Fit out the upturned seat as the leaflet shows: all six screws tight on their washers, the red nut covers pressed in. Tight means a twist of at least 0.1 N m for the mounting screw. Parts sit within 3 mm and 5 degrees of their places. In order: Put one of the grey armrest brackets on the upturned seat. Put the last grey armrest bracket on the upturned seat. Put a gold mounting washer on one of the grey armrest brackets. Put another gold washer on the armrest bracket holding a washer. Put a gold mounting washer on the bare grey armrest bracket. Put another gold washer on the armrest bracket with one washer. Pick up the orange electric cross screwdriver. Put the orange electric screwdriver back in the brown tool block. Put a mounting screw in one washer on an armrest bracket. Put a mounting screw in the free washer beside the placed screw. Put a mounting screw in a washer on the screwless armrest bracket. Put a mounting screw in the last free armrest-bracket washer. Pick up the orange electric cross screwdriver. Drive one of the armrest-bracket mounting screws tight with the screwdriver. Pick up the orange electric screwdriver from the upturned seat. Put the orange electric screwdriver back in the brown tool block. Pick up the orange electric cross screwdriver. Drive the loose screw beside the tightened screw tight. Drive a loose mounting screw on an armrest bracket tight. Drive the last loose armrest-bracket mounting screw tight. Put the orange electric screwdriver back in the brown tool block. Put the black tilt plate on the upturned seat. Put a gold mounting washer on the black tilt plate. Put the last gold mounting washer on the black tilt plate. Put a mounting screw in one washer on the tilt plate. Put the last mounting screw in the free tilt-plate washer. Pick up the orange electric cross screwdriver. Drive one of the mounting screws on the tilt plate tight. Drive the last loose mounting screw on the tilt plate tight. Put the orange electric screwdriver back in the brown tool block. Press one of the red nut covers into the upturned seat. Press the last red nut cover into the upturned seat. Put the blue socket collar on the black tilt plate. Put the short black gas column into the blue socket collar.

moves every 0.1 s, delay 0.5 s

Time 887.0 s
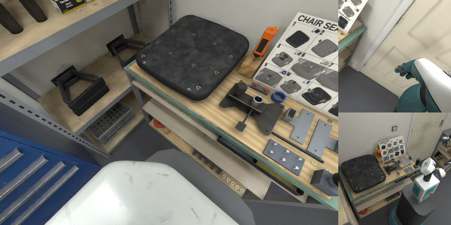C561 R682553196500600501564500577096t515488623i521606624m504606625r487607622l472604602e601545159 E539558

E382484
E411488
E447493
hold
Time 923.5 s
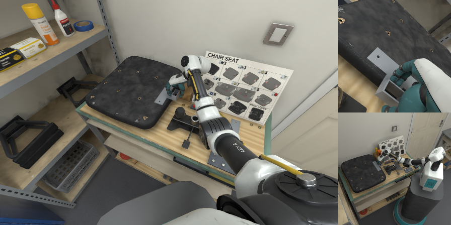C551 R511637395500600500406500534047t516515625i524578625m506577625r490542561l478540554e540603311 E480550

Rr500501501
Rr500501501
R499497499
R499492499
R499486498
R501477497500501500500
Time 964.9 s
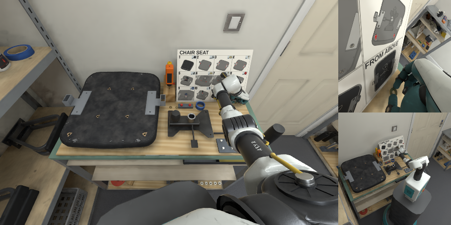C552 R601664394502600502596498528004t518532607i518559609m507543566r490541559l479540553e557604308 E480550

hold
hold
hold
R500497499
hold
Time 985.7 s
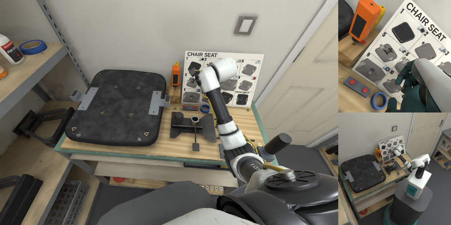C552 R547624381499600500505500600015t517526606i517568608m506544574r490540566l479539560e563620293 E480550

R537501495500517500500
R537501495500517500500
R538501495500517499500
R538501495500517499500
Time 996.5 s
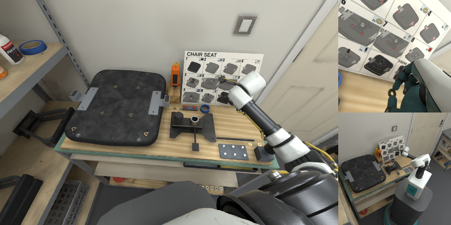C552 R583635376501600501538499592006t518529607i518556609m507544564r490543557l478541552e600604279 E480550

R475489497500484500500t500500499i501496498m500500502r500499502
R475489497500484500500m500500503l501499502
R477490498500485500500r500499502
R481491499500487500500m500500502
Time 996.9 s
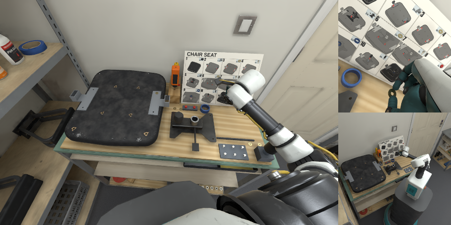C552 R573631375500600501515499599006t517529607i518556609m507544564r490543557l478541552e602602279 E480550

R486494499500491501500
R489495499500493501500
hold
R497498499
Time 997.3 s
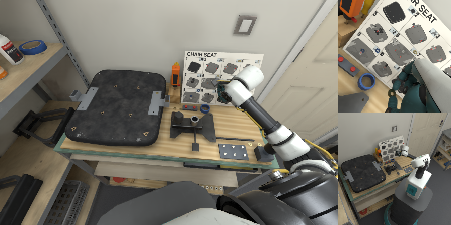C552 R563627374500600501492499600006t517528606i519555609m507544566r490542559l479540553e600603280 E480550

hold
hold
hold
hold
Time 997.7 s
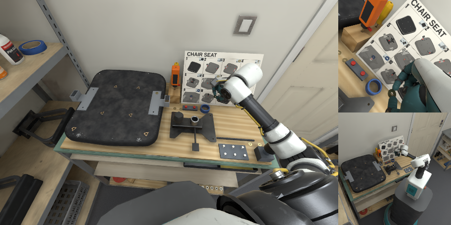C552 R558625374499600501480499598006t517528606i519555609m507544568r490541560l479540554e598604282 E480550

hold
R498499500
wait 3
B502504504
B506515516
B511528529
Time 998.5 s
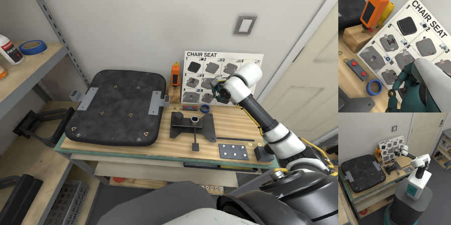C552 R558625374499600501479499598006t517528606i519555609m507544568r490541560l479540554e598604282 E480550

B514534535
B512530530
B507518518
hold
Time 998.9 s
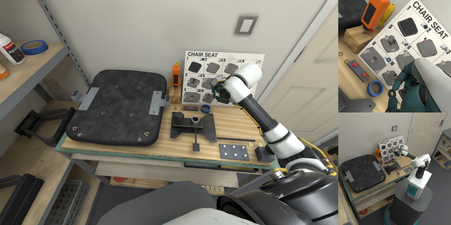C552 R556625374499600501479499598006t517528606i519555609m507544568r490541560l479540554e597605282 E480550

R512500497500500501500
hold
hold
hold
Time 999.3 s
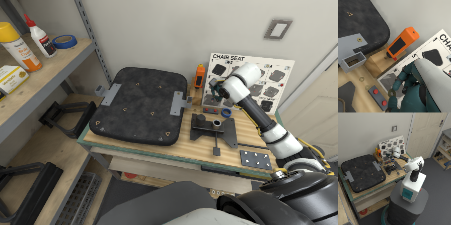C551 R553621374500600501480499598006t517528606i519555609m507544568r490541560l479540554e595602282 E480550

hold
hold
R501499500
hold
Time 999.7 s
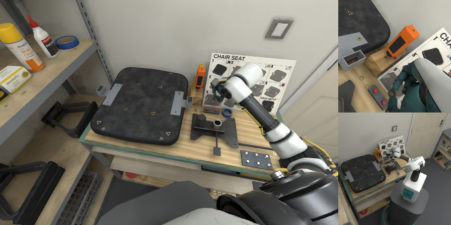C552 R557624375499600500481499598006t517528606i519555609m507544568r490541560l479540554e595602283 E480550

hold
R490499498500498500500
R480499496500495500500
R469500495500492500500
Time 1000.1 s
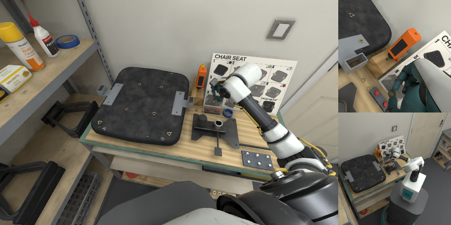C551 R559619373499600500481499598006t517528606i519555609m507544568r490541560l479540554e597599280 E480550

R462501494500490500500
R456502493500488499500
R454502493500487499500
R453502493500487500500
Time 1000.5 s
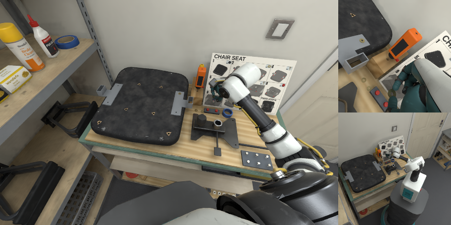C551 R556620372499600500479499598006t517528606i519555609m507544568r490541560l479540554e595600281 E480550

R453502492500488500500
R454505492500488500500i500496497l500500501
R457509492500489500500
R465515494500491500500
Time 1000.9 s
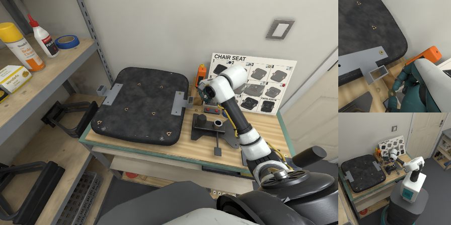C551 R541621370499600500465499594006t517528606i519555609m507544568r490541560l479540554e578612283 E480550

R474520496500494500500
R485520498
R492517499
R496509499
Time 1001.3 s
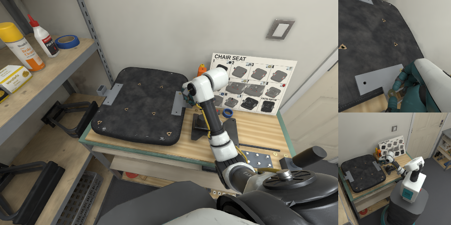C551 R522623368499600500449500586006t517528606i519555608m507544568r490541560l479540554e554620285 E480550

R498503499
hold
hold
hold
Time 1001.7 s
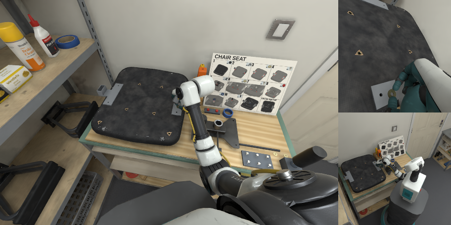C551 R513631367499600500443500582006t517528607i519555608m507544568r490541560l479540555e541623281 E480550

R499501499
R499503500
R499505500
R499505500
R498505499
R498505499
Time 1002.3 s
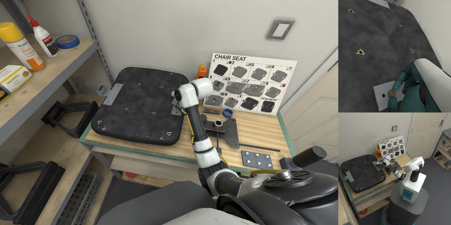C551 R513633367499600500443500582006t517528607i519555608m507544568r490541560l479540555e540624280 E480550

R499505499
R499504499
R499504500
R499505500
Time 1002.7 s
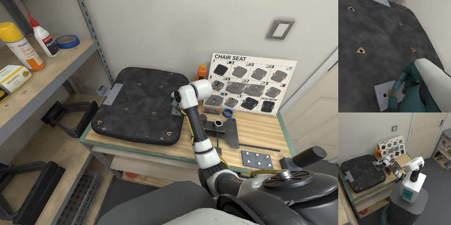C551 R512635367499600500443500582006t517528607i519555608m507544568r490541560l479540555e540624279 E480550

R499505499
R499504498
R499503499
hold
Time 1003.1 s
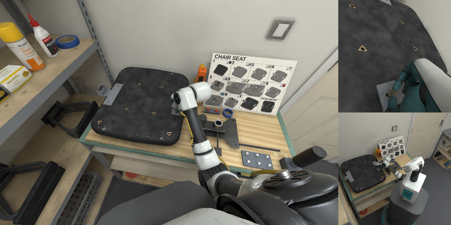C551 R512638367499600500443500582006t517528607i519555608m507544568r490541560l479540555e540624278 E480550

hold
R499499499
hold
hold
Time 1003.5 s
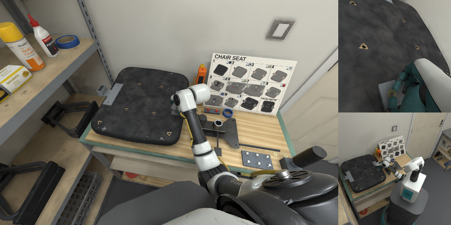C551 R512640367499600500443500582006t517528607i519555608m507544568r490541560l479540555e540625277 E480550

R499499499
R499500499
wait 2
R500499498
hold
Rt500502499i500497499
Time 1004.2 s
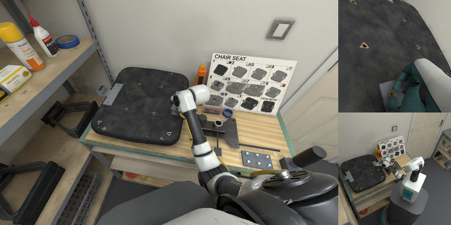C551 R512641367499600500443500582006t517528607i519555608m507544568r490541560l479540555e539625277 E480550

R499499499
hold
hold
Rt500501499i500498499
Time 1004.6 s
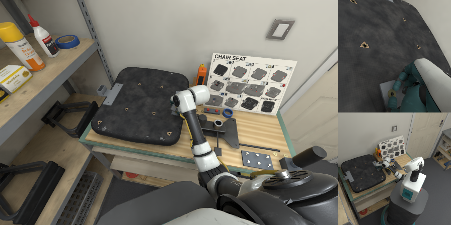C551 R512642367499600500443499582006t517528607i519555608m507544568r490541560l479540555e539625277 E480550

Rt500500499i500499500
Rt500499500i500501500
Rt500496500i500504500
Rt499494502i499507500
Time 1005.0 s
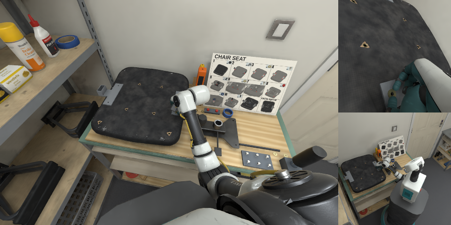C551 R512642367499600500443499582006t517528607i519555608m507544568r490541560l479540555e540625277 E480550

Rt500495500i498515500m500500502r500500502l500500502
Rt500500499i498515499m500500505r500498503
Ri499509499m500500505r500498503
Rm500500504r500499503l500500502
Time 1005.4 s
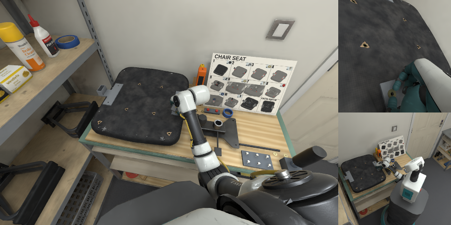C551 R512642367499600500443499582007t517527606i519555608m507544568r490541560l479540555e539625277 E480550

Rt500502500i500499500
Ri500498501r500500502l500500502
Ri500497501r500500502l500499502
hold
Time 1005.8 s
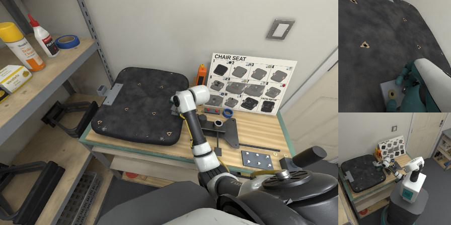C551 R512642367499600500443500582018t517523606i517570607m507544571r490540562l479540557e539625276 E480550

hold
Ri500499500
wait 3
R500496499
R500492499
R499487500
R499485500
R499484500
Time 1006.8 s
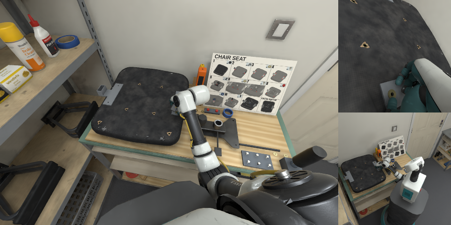C551 R512642367499600500443499582014t517526606i517568608m507544574r490540566l478539560e539625276 E480550

R499485499
R499490499
hold
hold
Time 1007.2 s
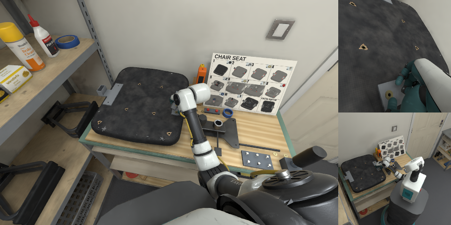C551 R512639367499600500443499582014t517526606i517568608m507544574r490540566l478539560e539625277 E480550

R501490499500498500500
R504481498500496500500
R511475497500492500500
R518474497500487500500
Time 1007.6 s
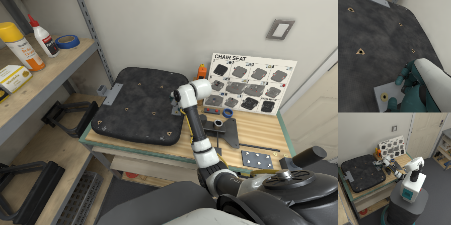C551 R512635367499600500443500582014t517526606i517568608m507544574r490540566l478539560e539624280 E480550

R525480498500484500500
R529487498500483500500
R531494497500483500500
R532497497500483500500
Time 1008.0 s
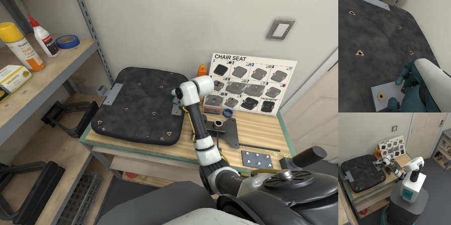C551 R513630367499600500440500580014t517526606i517568608m507544574r490540566l478539560e541623281 E480550

R532498498500483500500
R533499499500482501500
R532498499500482501500
R533498498500483500500
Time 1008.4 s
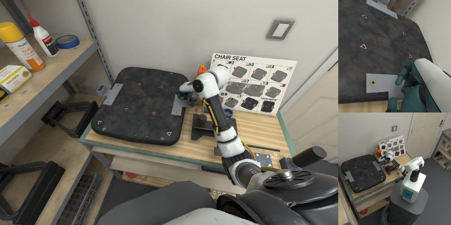C551 R523624367500600500424500565014t517526606i517568608m507544574r490540566l478539560e560618287 E480550

R532498497500483500500
R532498497500483500500
R532498498500482500500
R532498499500483500500
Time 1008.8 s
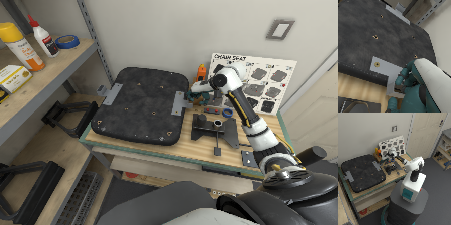C551 R536623366500600500410500544014t517526606i517568608m507544574r490540566l478539560e583606288 E480550

R529499499499485500500
R524499499499487500500
R518498499500489500500
R512498498500492500500
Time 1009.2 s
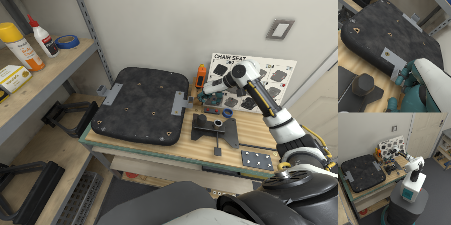C551 R550623365500600500402500521014t517526606i517568608m507544574r490540566l478539560e596594288 E480550

R506498498
hold
R500498499500500499500
hold
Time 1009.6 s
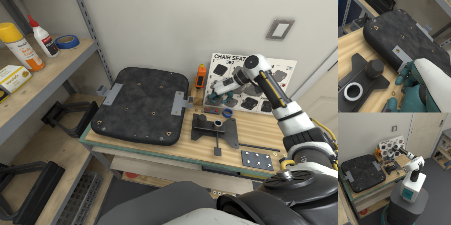C551 R558626367499600500400499499014t517526606i517568608m507544574r490540566l478539560e596591292 E480550

hold
B499499499
B497494494
B494487488
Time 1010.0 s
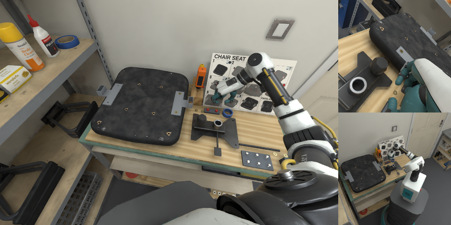C551 R561626366499600500400499494014t517526606i517568608m507544574r490540566l478539560e596590293 E480550

B491481482
B488476477
B486471473
B484467469
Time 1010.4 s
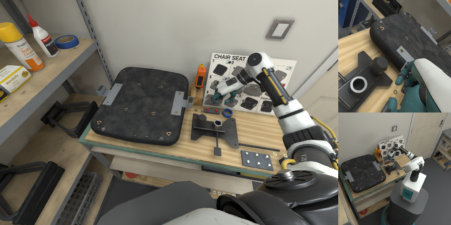C551 R561626366500600500400500494014t517526606i517568608m507544574r490540566l478539560e596590293 E480550

B483465467
B482465467
B482466467
B483467468
